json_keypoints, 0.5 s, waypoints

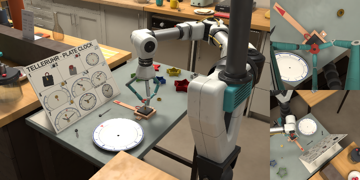R 431 -137 47, 0 0 -100, -94 -34 0, 26, tips 0 -20 166, 17 9 167, -18 9 167. Camera -254 684 728, 59 -64 -49, -74 -67 -1
{"arm": {"points": [431.9, -137.1, 167.2, 453.1, -129.4, 47.1, 409.8, -145.3, 47.3], "thumb": [0.0, -19.5, 166.0], "index": [16.9, 9.0, 167.2], "middle": [-17.5, 9.3, 167.1]}}

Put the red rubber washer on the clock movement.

{"arm": {"points": [429.8, -136.9, 135.4, 445.0, -131.8, 15.4, 415.7, -142.6, 15.3], "thumb": [0.0, -18.0, 165.5], "index": [11.9, 7.1, 165.1], "middle": [-12.5, 7.2, 164.9]}}
